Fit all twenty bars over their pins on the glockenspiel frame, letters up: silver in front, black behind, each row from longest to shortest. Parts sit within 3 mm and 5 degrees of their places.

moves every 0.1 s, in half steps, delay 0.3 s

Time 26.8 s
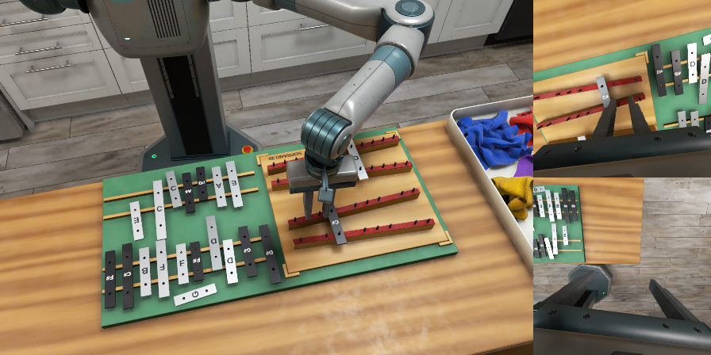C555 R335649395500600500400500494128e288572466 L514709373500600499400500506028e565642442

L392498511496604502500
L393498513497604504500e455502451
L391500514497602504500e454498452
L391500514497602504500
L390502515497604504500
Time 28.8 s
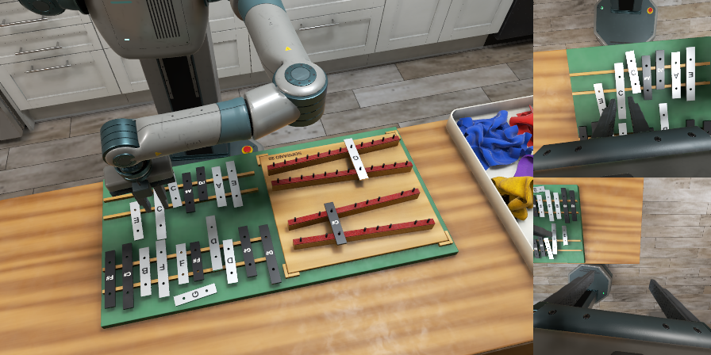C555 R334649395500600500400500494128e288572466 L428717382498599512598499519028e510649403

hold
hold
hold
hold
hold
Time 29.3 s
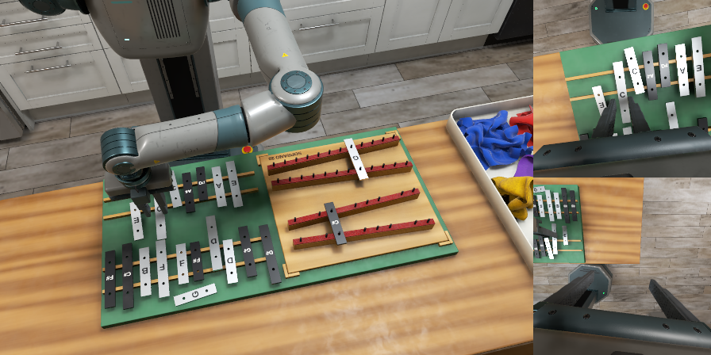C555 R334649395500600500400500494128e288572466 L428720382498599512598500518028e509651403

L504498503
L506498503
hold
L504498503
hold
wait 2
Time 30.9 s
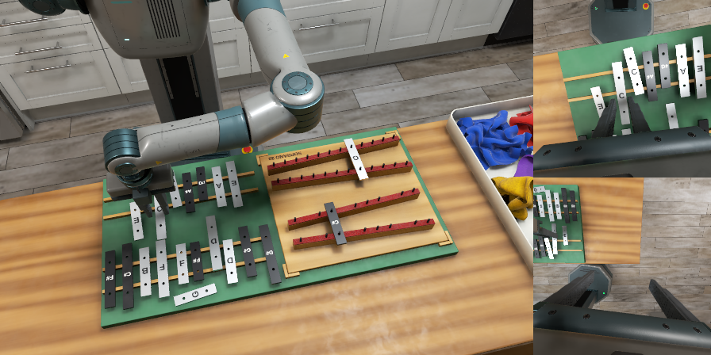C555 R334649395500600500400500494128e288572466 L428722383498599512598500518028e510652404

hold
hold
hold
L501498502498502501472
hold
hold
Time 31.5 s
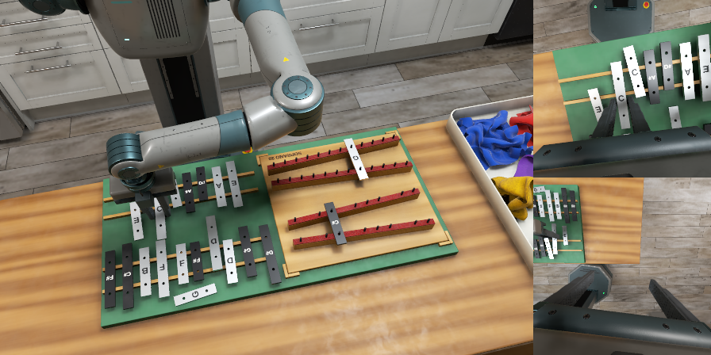C555 R334649395500600500400500494128e288572466 L428725383498599512598500518028e510654404

L501498502500500500500
hold
hold
L504476503
L506452503500498500500
L520422507500484500500e520450503
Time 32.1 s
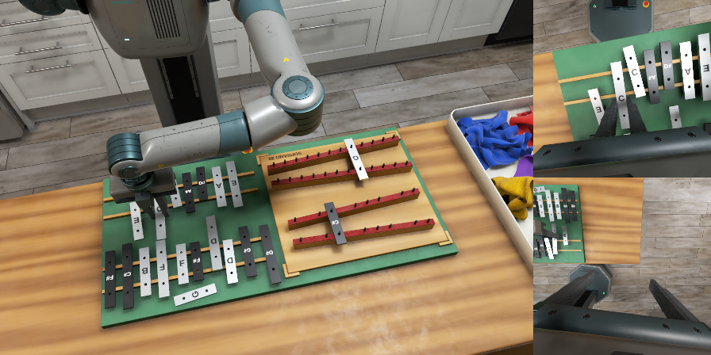C555 R334649395500600500400500494128e288572466 L428725383498599512598500518021e510654404

Re503498494 L539410513500468500500e542446511
L573428522498446501500e580460529
L605458529497430499500e614478547
L627486536499420498500e628494560
L632496537499416498500e627496570
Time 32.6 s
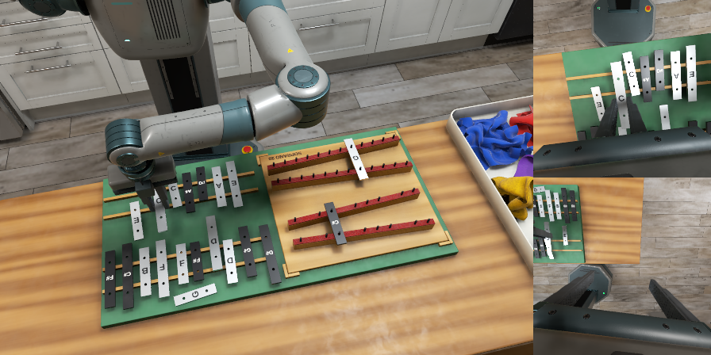C555 R334649395500600500400500494128e288572466 L434710385496599510594500534021e517645406

L632496537501414497500e622496577
L632494537501414497500e620492587
L633494539501414497500
L634496541500414496500
L636498540500414496500
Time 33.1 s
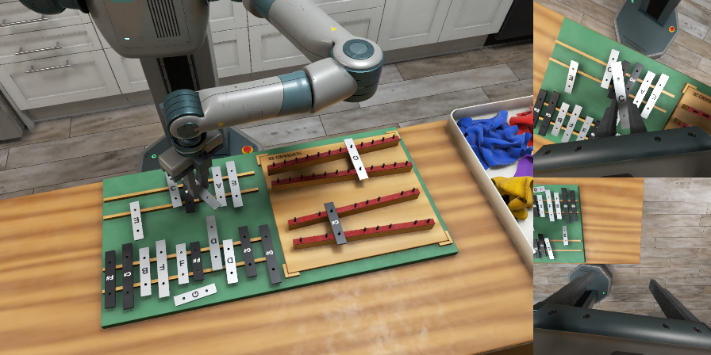C555 R335649395500600500400500494128e288572466 L462709392492600505556501583021e546643422

L636498540500414496500
L636500540501414497500
L634502541503414496500
L636502540503414496500e567498618
L637502539502414495500e557494617
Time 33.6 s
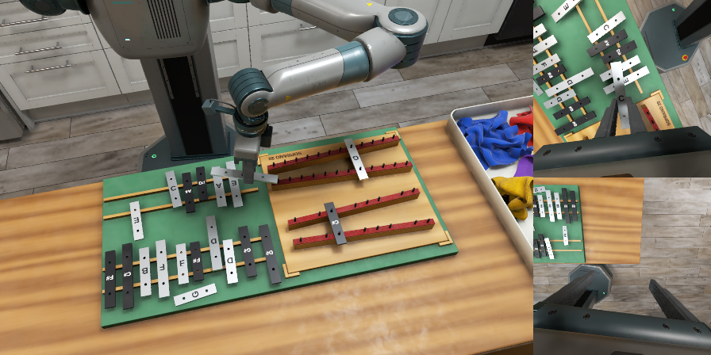C555 R335649395500600500400500494128e288573466 L492708401493600499493501600021e568644447

L637500539502414495500
L636502540503414496500
L636498540503414496500
L636498540504416498500
L636496540504416498500
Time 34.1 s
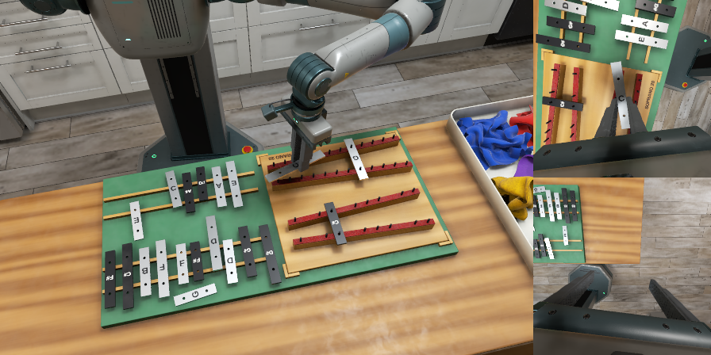C555 R335649395500600500400500494128e288573466 L519709408496600497438500579021e581644474

L633498539504414498500
L632498542504414498500
L630498543504416498500
L628498542504430498500
L619502538503446496500
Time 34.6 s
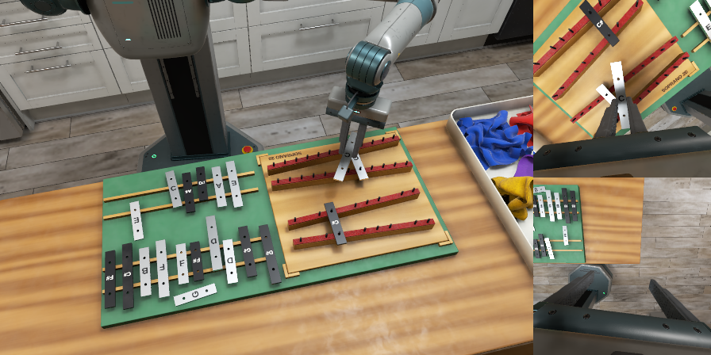C555 R335649395500600500400500494128e288573466 L552709417499600498402499518021e586645497

L591510530501468497500
L562516521
L533512510
hold
hold
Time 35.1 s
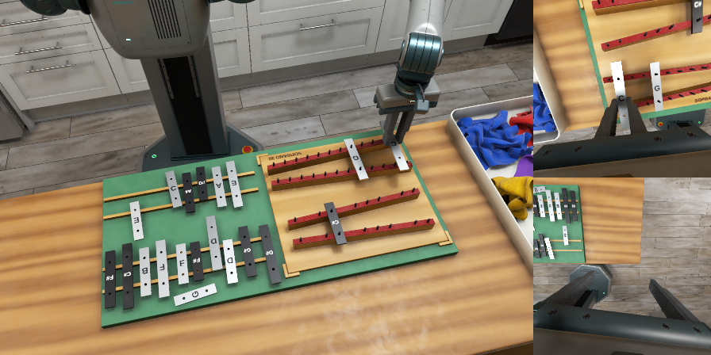C555 R335649395500600500400500494128e288573466 L574711425499600500402499481021e587645509

hold
hold
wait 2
L494496501
hold
hold
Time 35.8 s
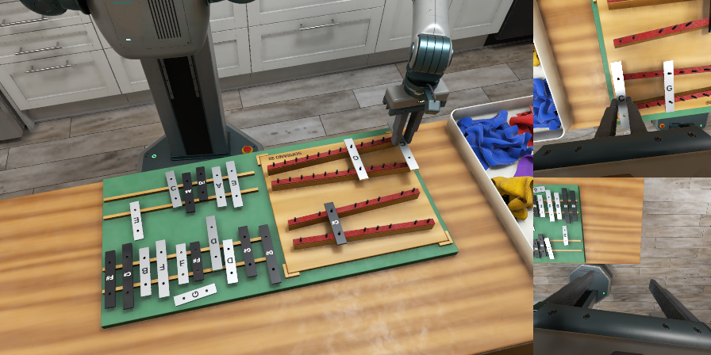C555 R335649395500600500400500494128e288573466 L577712425500600500402500481021e587646510

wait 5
L498502501500498500500
L497508499
L497514499
L498518501
L499522503
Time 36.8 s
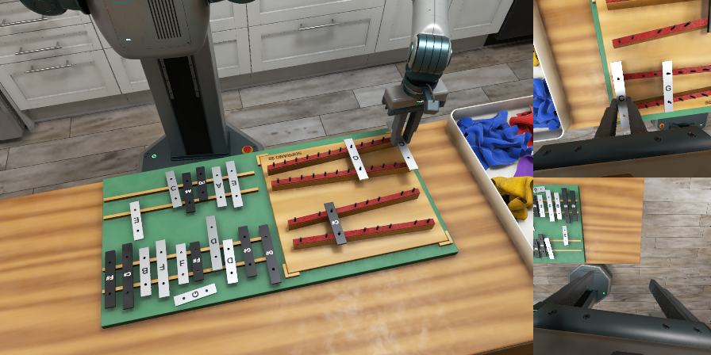C555 R335649395500600500400500494128e288573466 L576713425500600500402500480021e587646509

L499522503
L499514503
hold
hold
hold
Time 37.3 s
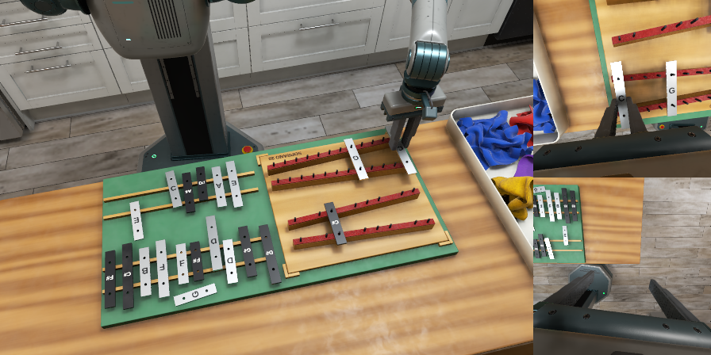C555 R335649395500600500400500494128e288573466 L576717425500600500402500480021e587646509

L498498501500500500515
L498498501500500500506
hold
hold
hold
hold
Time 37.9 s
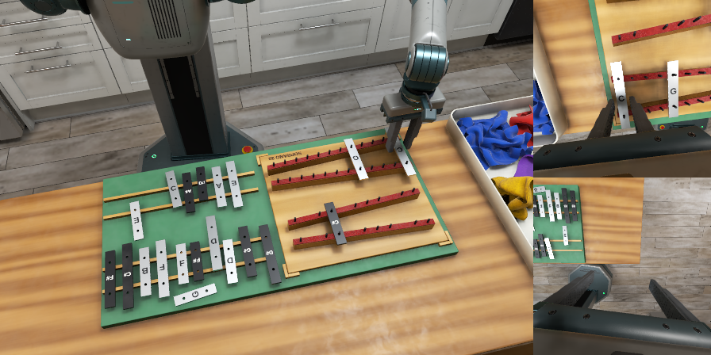C555 R335649395500600500400500494128e288573466 L576718425500600500402500480027e587646509

L498476501
L491456496
L465450473
L434458450
L409474429500508500500e496494404
Re500496496 L395488420500516500500e491490391
L388496420500526500500
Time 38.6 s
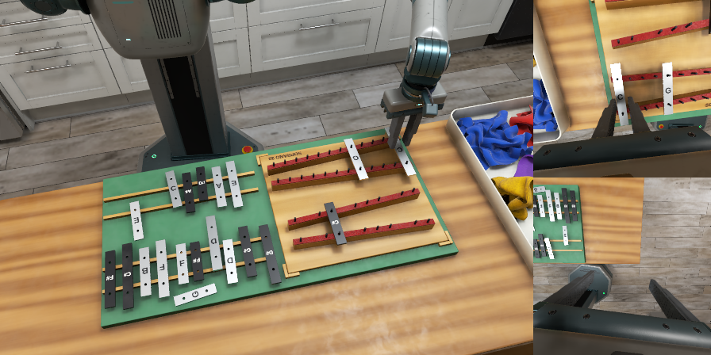C555 R335649395500600500400500494128e288573466 L571711421500600500402500480027e587646504

L387500423500536500500
L385500424500540500500
L384500422498542501500
Re503500496 L383498418498544501500e458494377
L383496418498544501500
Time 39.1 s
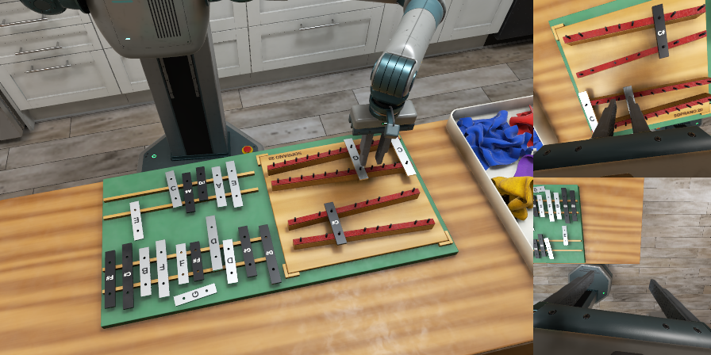C555 R335649395500600500400500494128e288572466 L550710405500600500400500497027e583644480

L385494419500544500500
L387496423500542500500
L387496423498542501500
L387496423498542501500e424494389
L386494421498542501500
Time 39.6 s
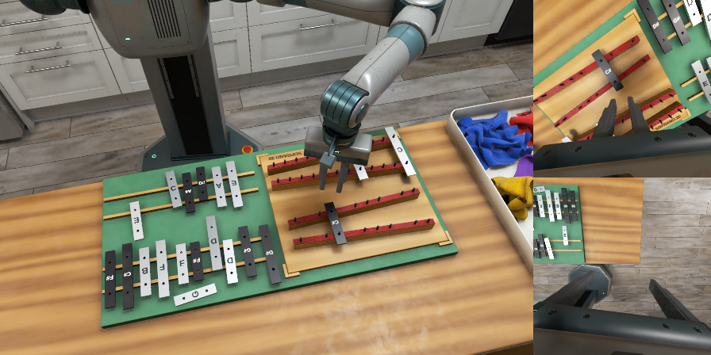C555 R335649395500600500400500494128e288572466 L523709385500600501405500532027e573643453

L386494421497544499500
L385498424497544499500
L387500423498542501500
L389498422498542501500
L391498421498542501500e389494417
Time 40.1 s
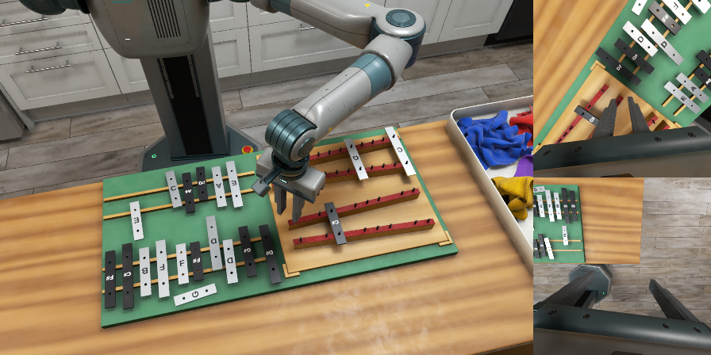C555 R335649395500600500400500494128e288572466 L498709367500600500421500561027e555643430

L390498419497544499500
L391500416497544499500
L389506417498542501500
L388514420498540501500
L396526427498536501500
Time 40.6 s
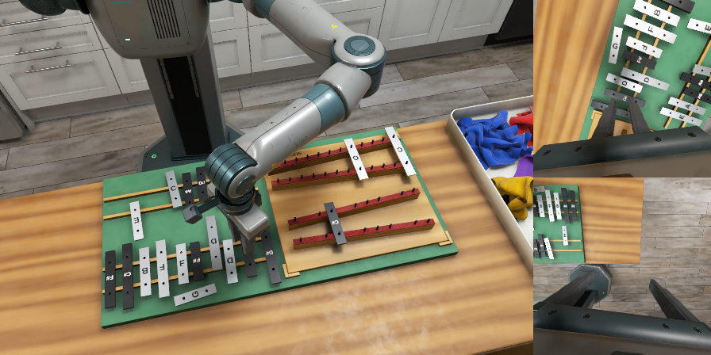C555 R335649395500600500400500494128e288572466 L474709349500600501445500583027e530642412

L410540435496528500500
L439548456496516500500
L468548474
L490532490
hold
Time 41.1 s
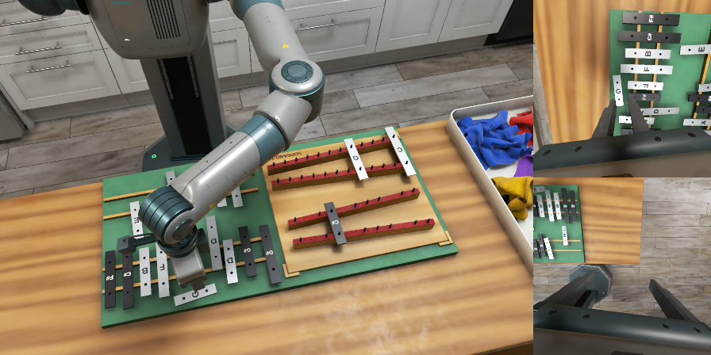C555 R334649395500600500400500494128e288572466 L453715334500600501466499594027e503647402

hold
hold
L501500502500500500500
hold
hold
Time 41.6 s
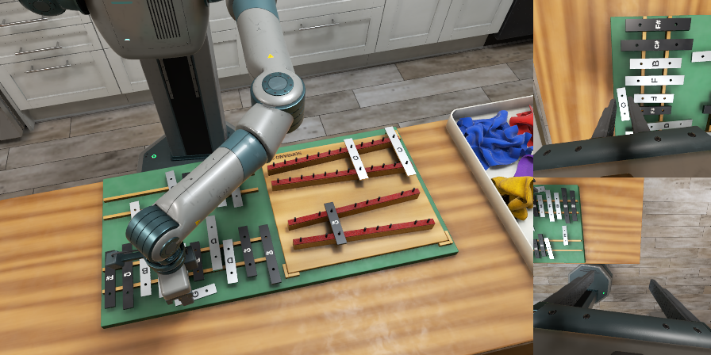C555 R335649395500600500400500494128e288572466 L450720332500600500468500595027e501649401

hold
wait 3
L504496503
L506498503
hold
hold
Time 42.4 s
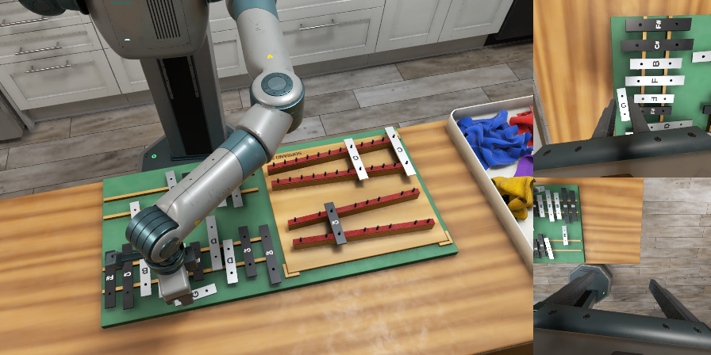C555 R334649395500600500400500494128e288572466 L450720332500600500468500595027e500650401

hold
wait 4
L503508505e498500501
L506520506
L506528506
L505530504
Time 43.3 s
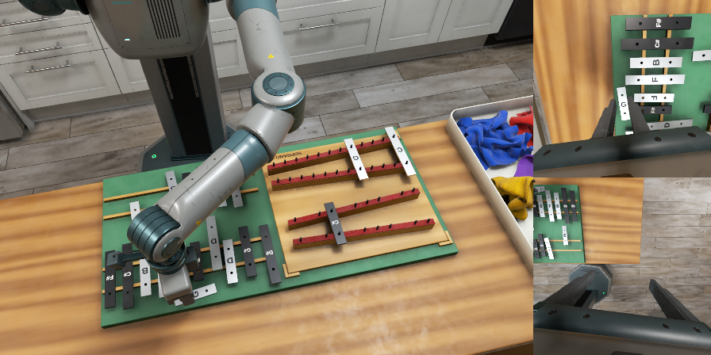C555 R334649395500600500400500494128e288572466 L451721332500600500468500595027e501649401

L502520504
hold
hold
L502498504
hold
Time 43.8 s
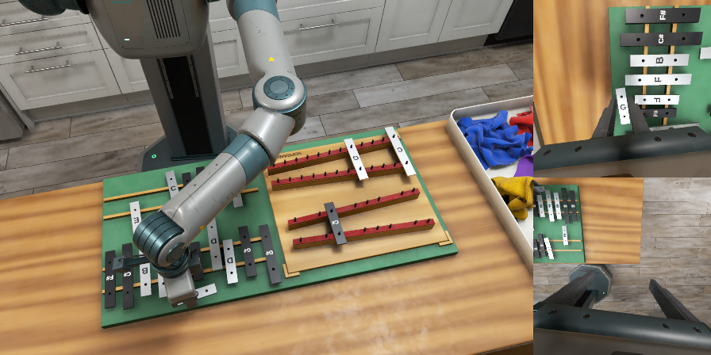C555 R334649395500600500400500494128e288572466 L451726332500600500468500595027e501652401

L502498504500502500473
hold
hold
hold
hold
hold
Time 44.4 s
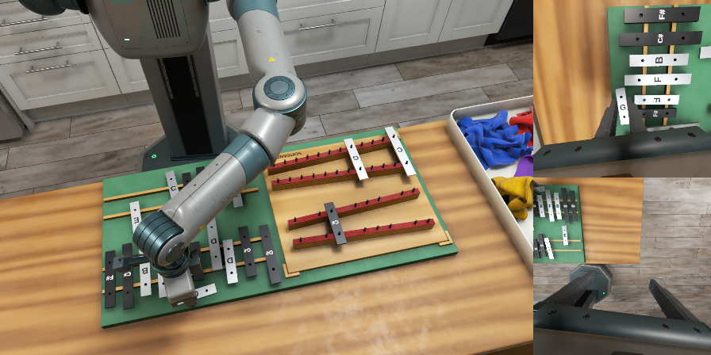C555 R334649395500600500400500494128e288572466 L451726332500600500468500595021e502652402

L503480501
L505458504
L512432518
L524420539500496500500
Re503500494 L543426566500486500500e583460523
L560444588501472502500e604470532
L572464602501452502500e618478545
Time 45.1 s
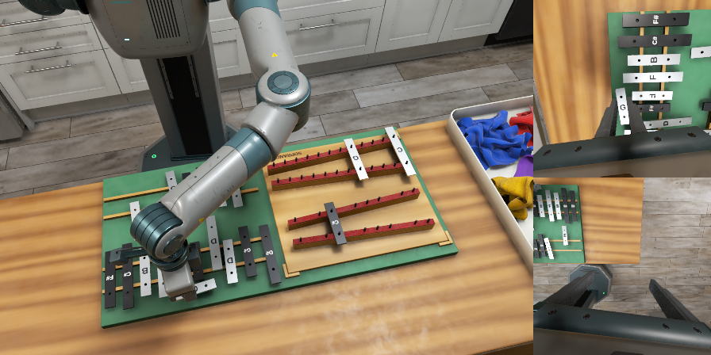C555 R334649395500600500400500494128e288572466 L454715336500600499467501594021e506647402

L575480609503434501500
L574490610503424501500
L573494608503422501500
L573498608503420501500
L574502610504420503500
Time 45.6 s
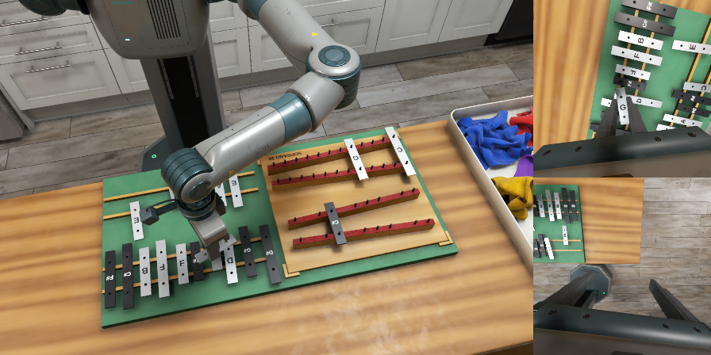C555 R335649395500600500400500494128e288573467 L468709358500600498432501573021e531642412

L576502611504420503500e592498573
L576502611503420501500e587498576
L576498611503420501500e586500583
L576498611503422501500e582504587
L572500607503434501500e576504589
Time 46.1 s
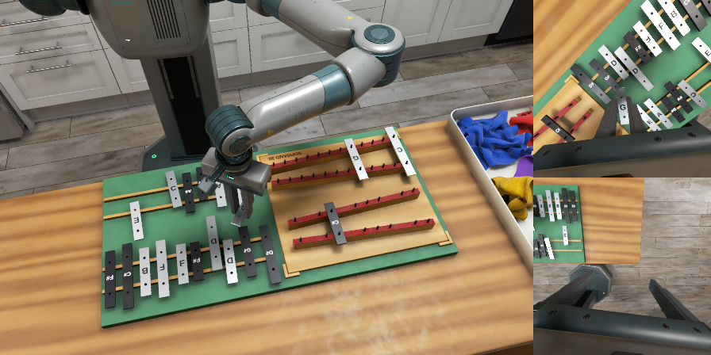C555 R335649395500600500400500494128e288572466 L484709381500600499402500522021e553642428

L565504599503448501500e564506584
L548510576503468501500e548504567
L534516550e527510542
L516512525e514504522
L507506512e503506505
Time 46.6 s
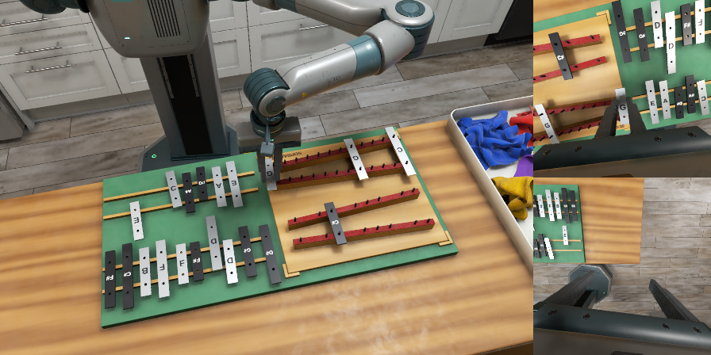C555 R335649395500600500400500494128e288572466 L498710401499600499402499481021e569643447

Le499502498
L501498502
hold
hold
hold
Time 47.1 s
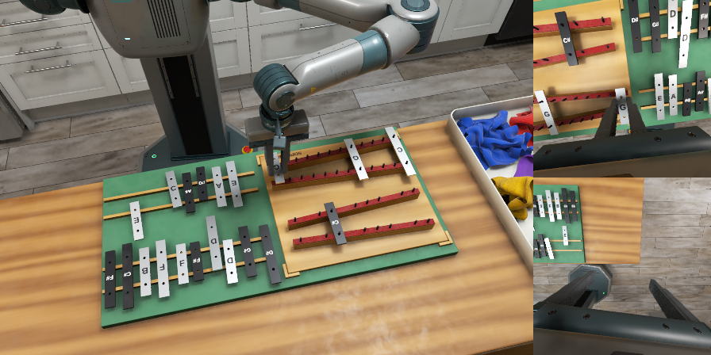C555 R335649395500600500400500494128e288572466 L500711403500600500402500480021e571644450

hold
hold
hold
hold
L498500501
hold
hold
L499498503
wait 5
L498504501
L498508501
L498516501
L499518503
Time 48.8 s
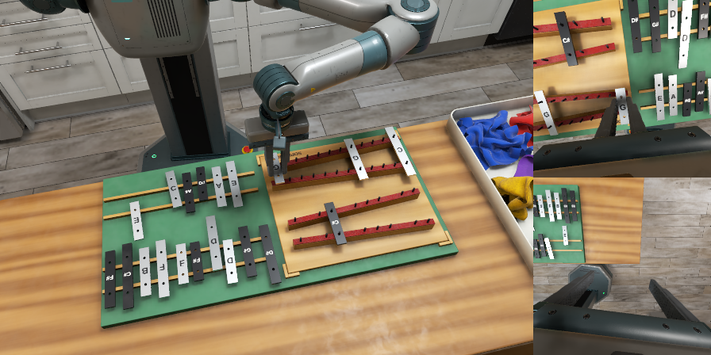C555 R335649395500600500400500494128e288572466 L499711403500600500402499480021e571644450

L499522503
L501522502
L500516500
hold
hold
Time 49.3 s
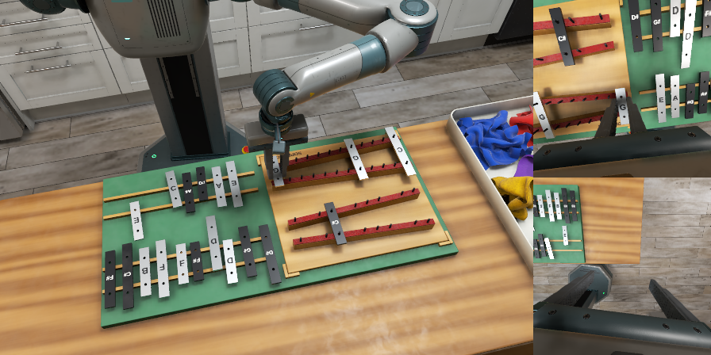C555 R335649395500600500400500494128e288572466 L499715403500600500402500480021e570646450

hold
L499500503500500500514
L499500503500500500505
hold
hold
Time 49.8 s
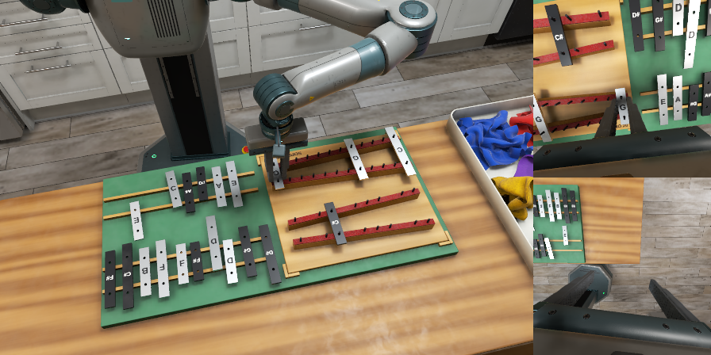C555 R335649395500600500400500494128e288572466 L499717403500600500402500480035e570646450

hold
hold
L500480500
L493462495
L465456478
Re502502495 L435462460e449478428
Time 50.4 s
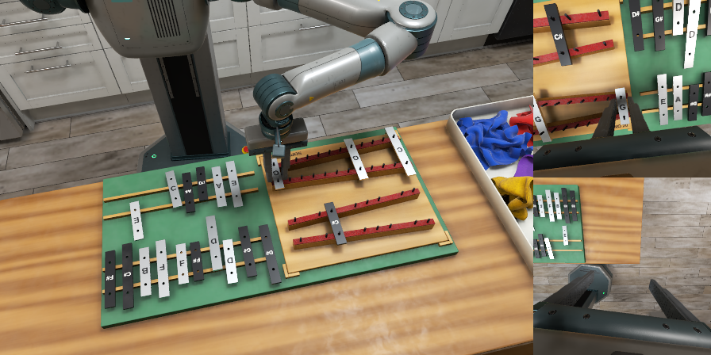C555 R335649395500600500400500494128e288572466 L499716403500600500402500480026e570646450

L408476441e424484402
L395486429e411490396
L391494425e407494400
L394498426
L394500426
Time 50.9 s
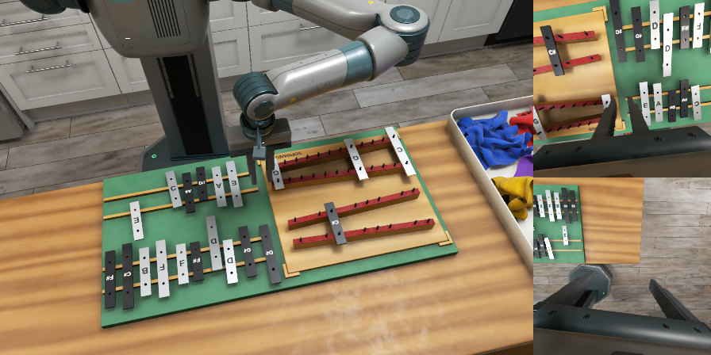C555 R335649395500600500400500494128e288572466 L483710392500600501402500480026e559642435

L394500426
L394498426
L392496427
L393498424
L394500423e384498447
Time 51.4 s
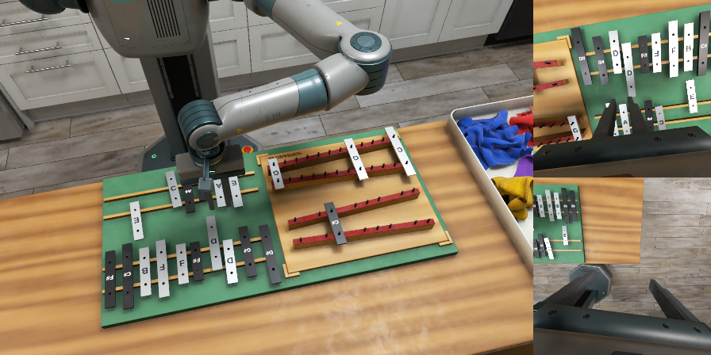C555 R335649395500600500400500494128e288572466 L462710377500600501402500480026e537642416

L395500425
L395500425
L395502425
L396510427
L402522433
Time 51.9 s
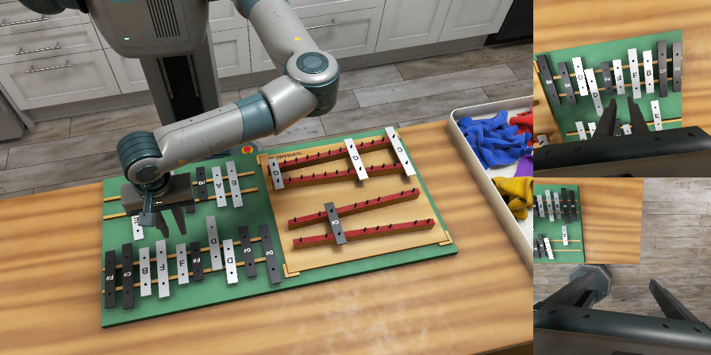C555 R334649395500600500400500494128e288572466 L436710358500600501402500480026e511642404

L415534444
L442542461
L469540476
L491528487
hold
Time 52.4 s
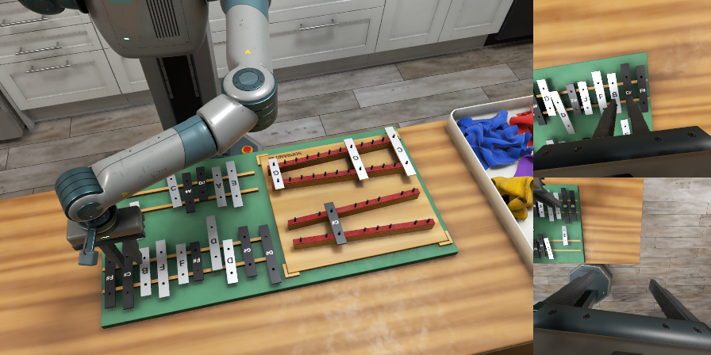C555 R334649395500600500400500494128e288572466 L418715346500600501402500480026e484646399

hold
L501498502
hold
hold
hold
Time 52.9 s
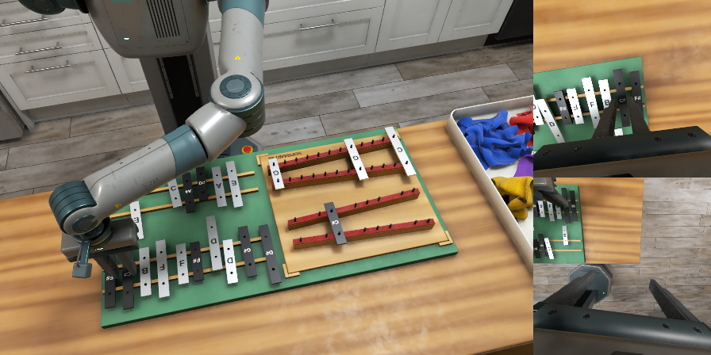C555 R334649395500600500400500494128e288572466 L416719344500600500402500480026e482648399

hold
L504496503
hold
hold
L502498504
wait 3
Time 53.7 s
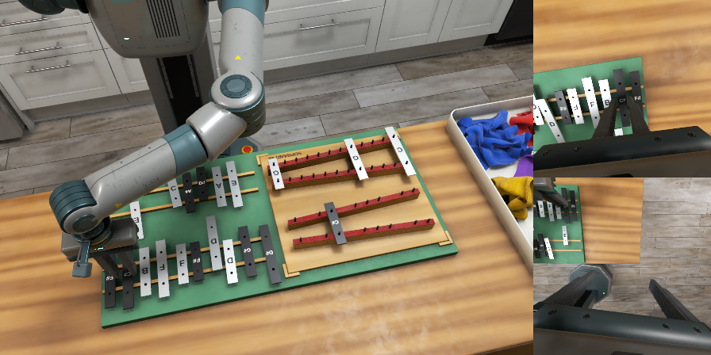C555 R334649395500600500400500494128e288572466 L416719344500600500402500480026e482648399

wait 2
L502508504e496500500
L500518504
L500526504
L502526504
L504518503
hold
L502500504
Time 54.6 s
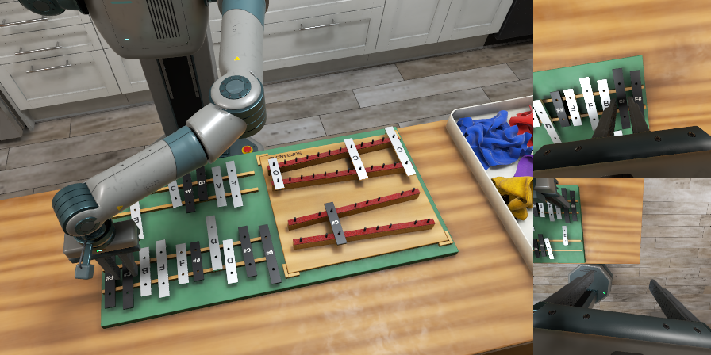C555 R334649395500600500400500494128e288572466 L416724344500600500402500480026e482650399

hold
hold
L501498502500498500474
hold
hold
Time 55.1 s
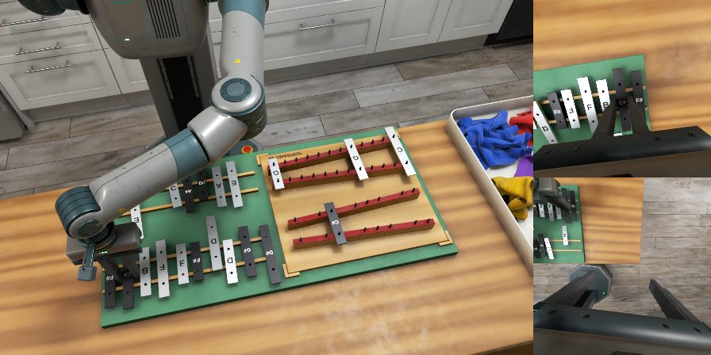C555 R334649395500600500400500494128e288572466 L416724345500600500402500480026e482651399

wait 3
L505476504
L510454506
L538430511
L569424517
L600436525e599466510
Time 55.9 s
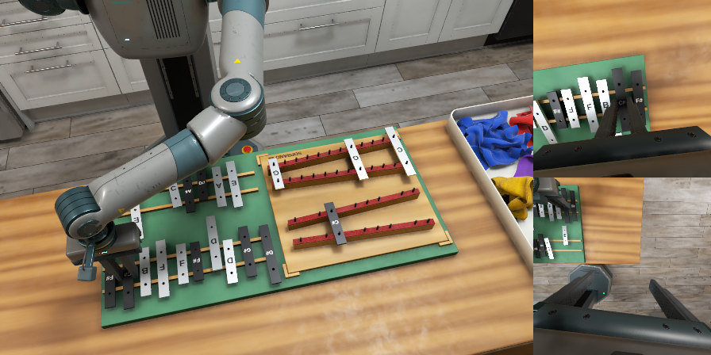C555 R334649395500600500400500494128e288572466 L416722345500600500402500480021e483649399

L620454528e614474517
L631474531e621482525
L634488532
L636496533
L637500534
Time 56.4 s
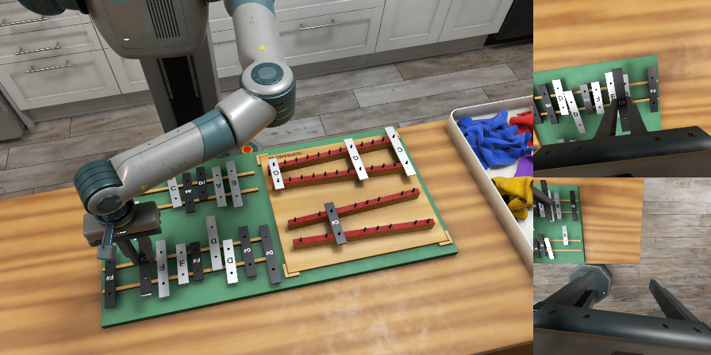C555 R335649395500600500400500494128e288572466 L434710349500600499402499480021e505642402

L639500534
L639500534e607498553
L637498534
L637498534
L636500533
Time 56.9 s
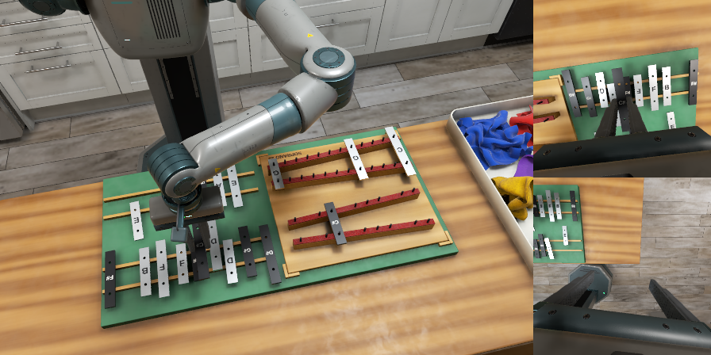C555 R335649395500600500400500494128e288572466 L464709355500600500402499480021e531642412

L636500533
L636500533
L637498534e576496572
L637496534
L637494534
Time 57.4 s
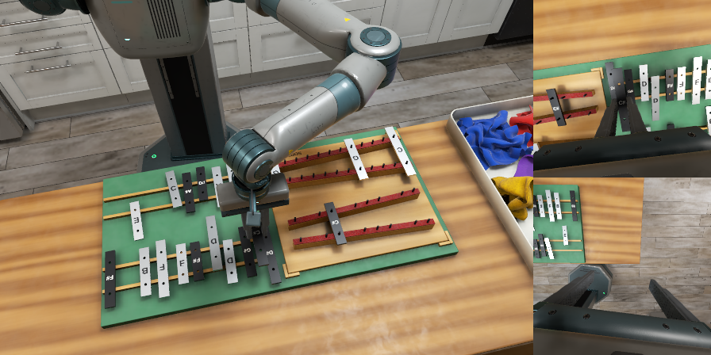C555 R335649395500600500400500494128e288572466 L497709363499600500402499480021e552643428

L638496532
L637498530
L636500528
L632500528e540502560
L632498528e535498561
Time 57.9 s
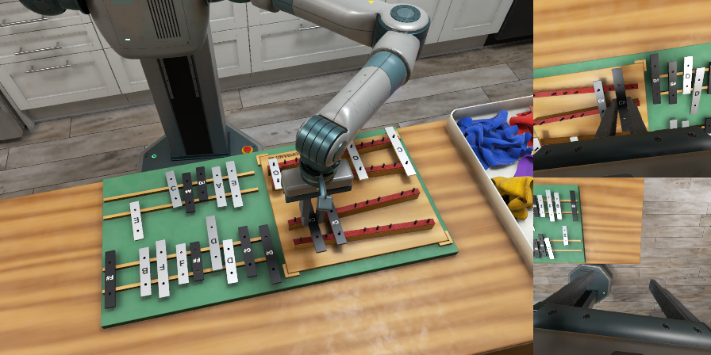C555 R335649395500600500400500494128e288572466 L527709370499600500402499480021e567643445

L634496529e531498556
L635498531e528500555
L635498531e523502547
L630500529e519500542
L622504527
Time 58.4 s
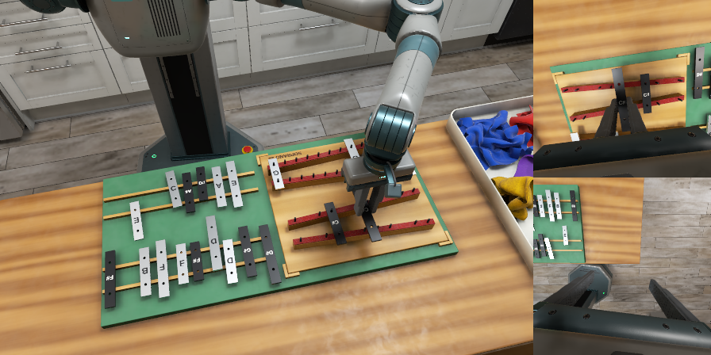C555 R335649395500600500400500494128e288572466 L556709376499600500402499480021e576643459

L594510522499502498500
L565514515
L534510509
hold
hold
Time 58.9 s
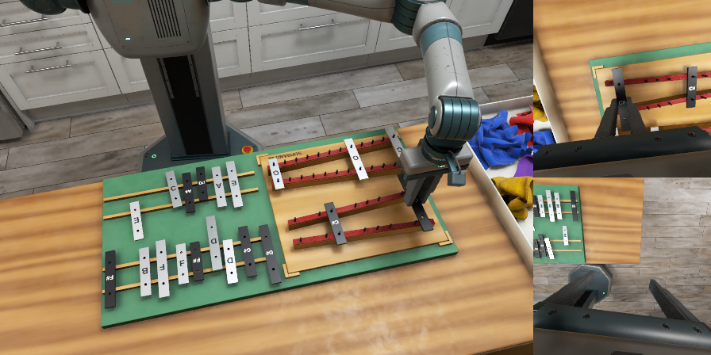C555 R335649395500600500400500494128e288572466 L579711381499600500402499480021e579644466

hold
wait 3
L494498501
L493498499
hold
hold
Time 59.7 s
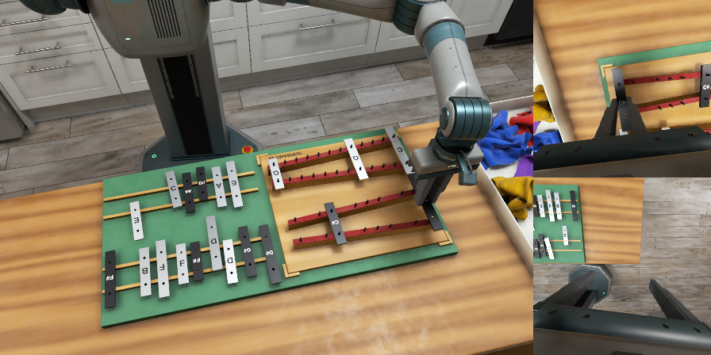C555 R335649395500600500400500494128e288572466 L582712381500600500402500480021e579644467

hold
L499496503
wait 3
L496502502
L496508502
L496514502
L496516502
